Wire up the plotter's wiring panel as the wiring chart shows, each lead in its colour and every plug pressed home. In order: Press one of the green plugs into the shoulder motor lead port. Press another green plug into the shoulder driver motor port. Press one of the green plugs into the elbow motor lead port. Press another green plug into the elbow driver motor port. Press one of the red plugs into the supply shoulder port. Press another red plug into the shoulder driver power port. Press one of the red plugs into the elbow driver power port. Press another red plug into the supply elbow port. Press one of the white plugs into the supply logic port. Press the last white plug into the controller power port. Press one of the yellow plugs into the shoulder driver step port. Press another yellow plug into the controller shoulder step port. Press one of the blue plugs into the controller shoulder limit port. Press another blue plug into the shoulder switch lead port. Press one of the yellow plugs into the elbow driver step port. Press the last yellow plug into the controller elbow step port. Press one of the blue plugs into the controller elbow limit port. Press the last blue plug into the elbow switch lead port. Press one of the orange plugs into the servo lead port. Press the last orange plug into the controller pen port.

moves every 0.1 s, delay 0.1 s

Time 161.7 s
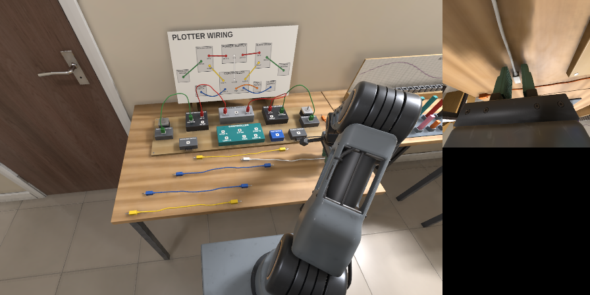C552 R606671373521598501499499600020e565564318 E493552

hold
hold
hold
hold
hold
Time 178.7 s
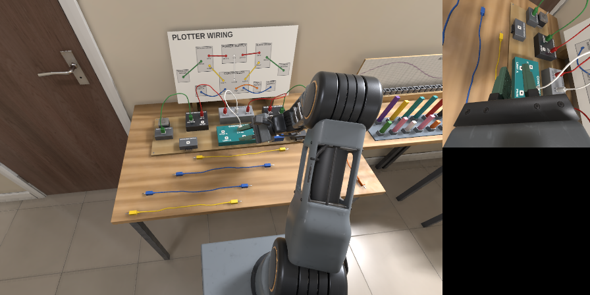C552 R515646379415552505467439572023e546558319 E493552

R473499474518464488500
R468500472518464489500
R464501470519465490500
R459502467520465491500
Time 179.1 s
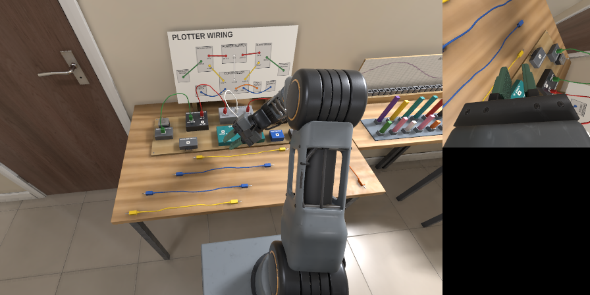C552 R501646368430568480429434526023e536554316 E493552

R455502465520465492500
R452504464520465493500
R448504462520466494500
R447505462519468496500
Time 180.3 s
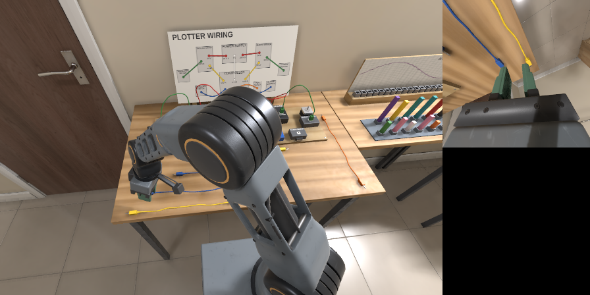C552 R436656323478597492494491401023e499550291 E493552

R475518485510482501500
R486516491505491501500
R494513496
R498507499500500500500
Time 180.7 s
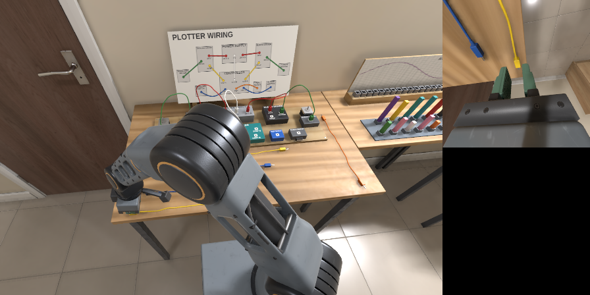C552 R429663319478598498512501401023e492554290 E493552

hold
hold
hold
hold
R500506500500500500497
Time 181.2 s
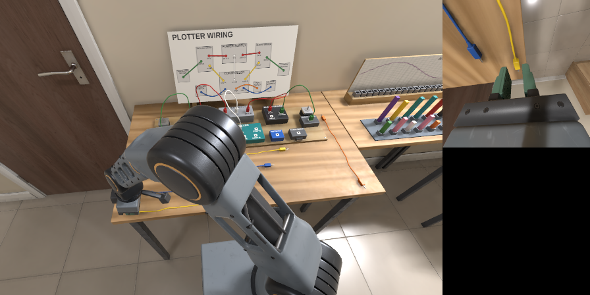C552 R428663319479598498512500401023e492555290 E493552

R500513500
R500517500
R501517500
R501513500
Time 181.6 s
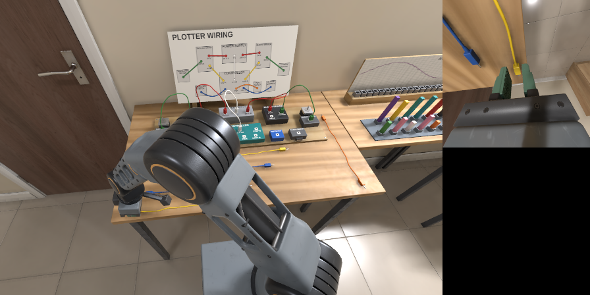C552 R428668319479598498512500401020e489558291 E493552

R500509501
hold
hold
R500500500500500500479
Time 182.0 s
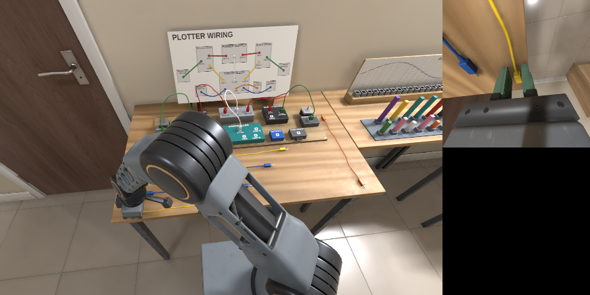C552 R428672319479598498512500401020e488559292 E493552

hold
hold
hold
hold
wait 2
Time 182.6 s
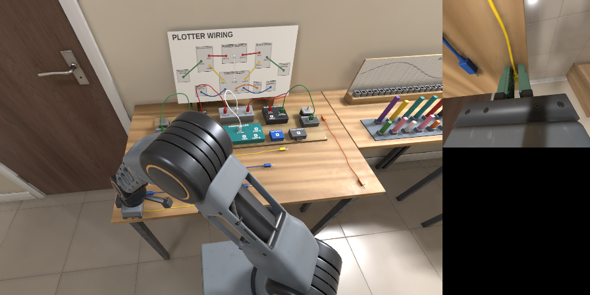C552 R428672319479598498512500401011e488559292 E493552

hold
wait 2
R500494501
R500486504
R501477516503496496500
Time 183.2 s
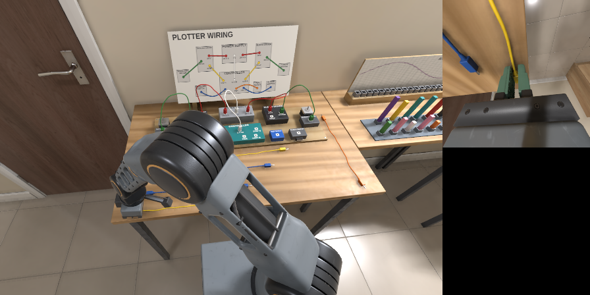C552 R429668320479598498512501401010e489558292 E493552

R501470530506492491500
R500470545510488487500
R501474556512486484500
R502478563513486483500
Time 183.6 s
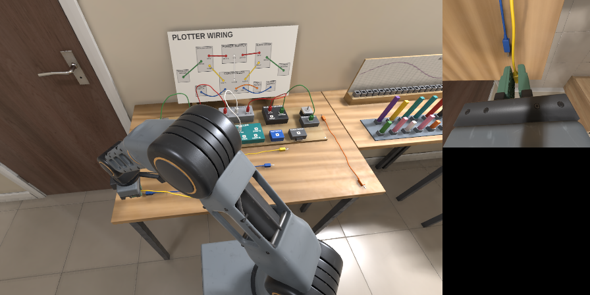C552 R429656340498599510531510405010e490559295 E493552

R504481565514486483500
R512483562515485482500
R521484558517485481500
R532485550518484481500
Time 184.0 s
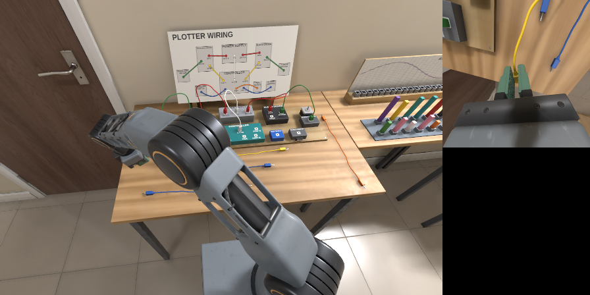C552 R436648366519592534554519418010e487566301 E493552

R541487543519483481500
R550489532519483482500
R557490526519483483500
R561492521519482483500
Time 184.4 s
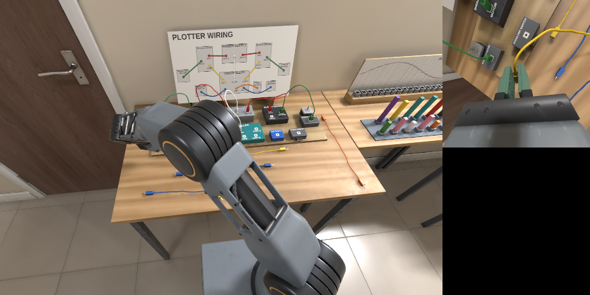C552 R455644378529575559574522436010e494560302 E493552

R560494520519482484500
R552496522518481485500
R542498525518480486500
R530501532518478486500
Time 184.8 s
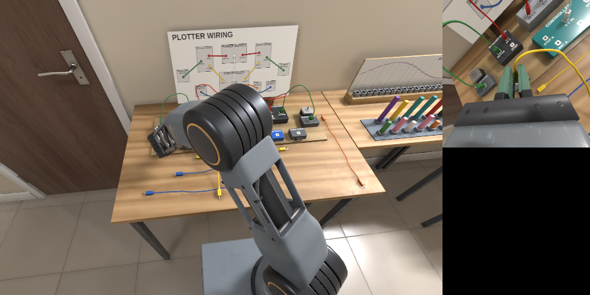C552 R479642389521546586594515469010e503554303 E493552

R518503537517477488500
R506506542516477490500
R497509545514478491500
R494514540510482493500
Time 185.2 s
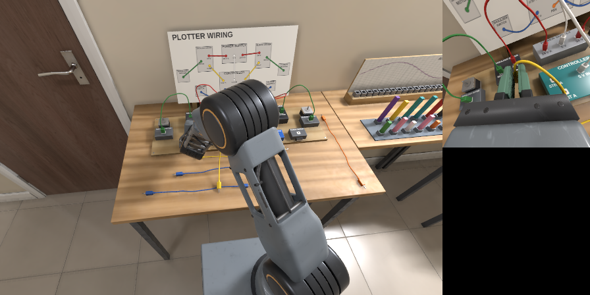C552 R481644408498524597600503502010e506562315 E493552

R495517531507487496500
R497516518
R498513508501498499500
R499507502
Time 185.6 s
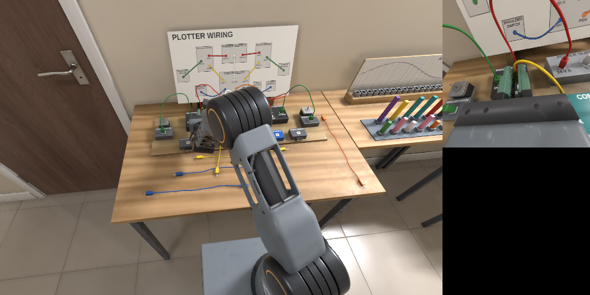C552 R479650415490519598599500510010e507570322 E493552

hold
hold
R500501500
hold
hold
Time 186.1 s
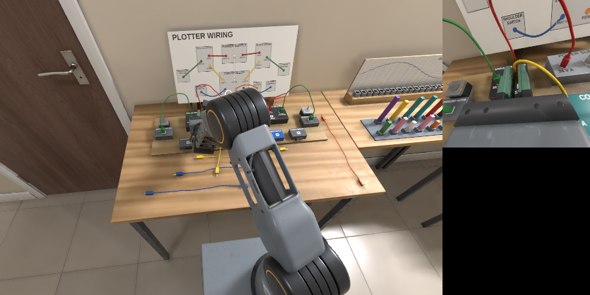C552 R479651415490520598599500510010e506571323 E493552

R500501500
R500503500
R500505500
R500506500
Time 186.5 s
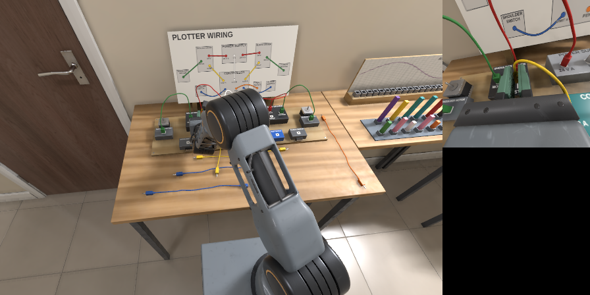C552 R479652415490520598599500510010e506572323 E493552

R500506499
R500506499
R500507500
R500508501
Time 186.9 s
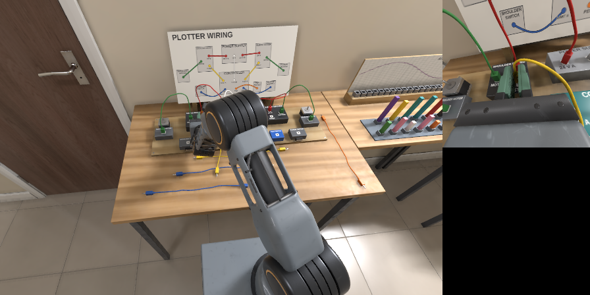C552 R479654415490519598599500510010e506573324 E493552

R500508501
R500508501
R500510501498500500500
R500512501
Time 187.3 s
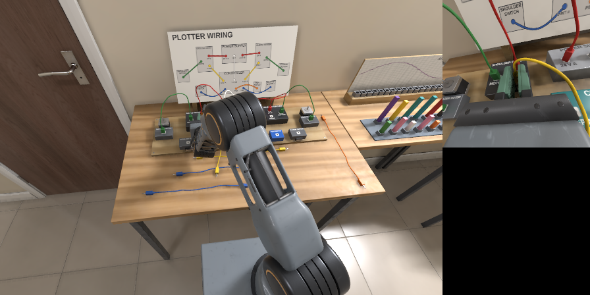C552 R479655415490519598599500510010e505574325 E493552

R500513501497500500500
R500512501497500500500
hold
hold
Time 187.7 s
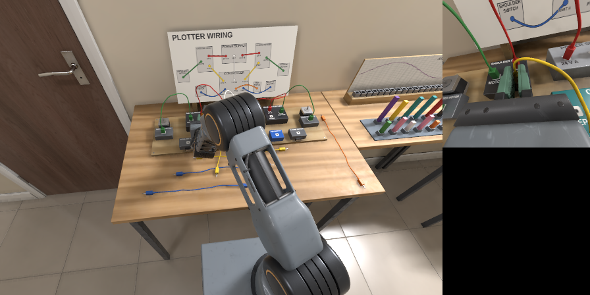C551 R479656415490519598599500510010e505575326 E493552

R500506501498500499500
R500501501500500500513
R500500500
hold
hold
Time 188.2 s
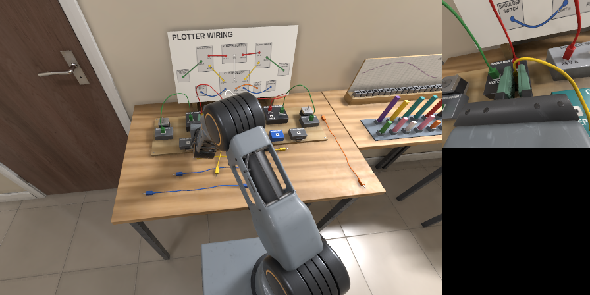C552 R480656414490519598599500510013e505575325 E493552

hold
hold
R500499499
R501498494
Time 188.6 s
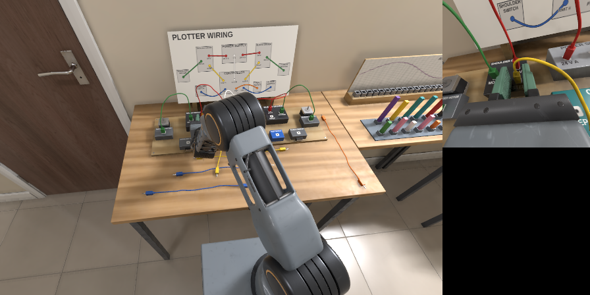C552 R480656414490519598599500510023e505575325 E493552

R502496487
R503489476
R504480467500501499500
R507473465499506496500
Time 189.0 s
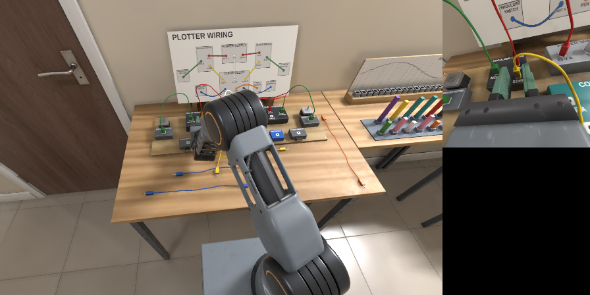C552 R480653407490519598599500510023e506567319 E493552

R509471468498513492500
R512480474494522487500
R514492478488528483500
R514500480482530482500
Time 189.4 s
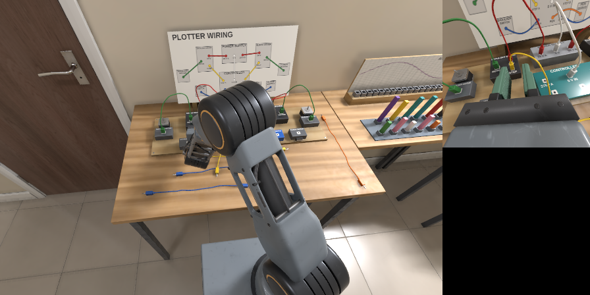C552 R485643393522527594597482483023e503559309 E493552

R514503478476529484500
R513506476471526489500
R512508474467523494500
R511509473464519499500
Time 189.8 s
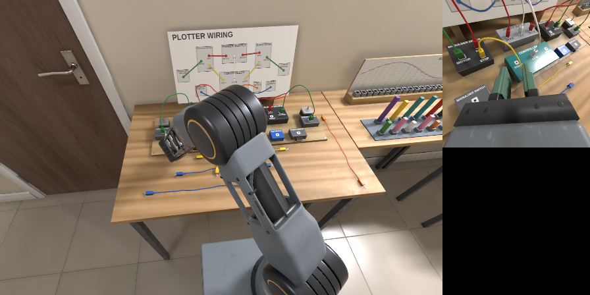C552 R491645383559552562581455462023e500558307 E493552

R511510473463515505500
R509511474463511512500
R507512476464508517500
R504512478467504523500
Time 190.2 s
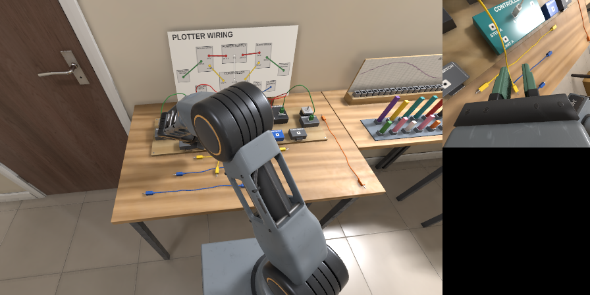C552 R494649373558579522581448473023e506557309 E493552

R502513479471502528500
R501514482477499531500
R500516485483498532500
R500517489489498527500
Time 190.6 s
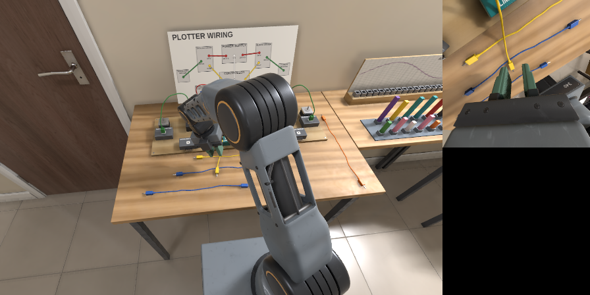C552 R495655365522597488596476488023e515554311 E493552

R500518492494498521500
R500516496498499511500
R501513498
R501507499
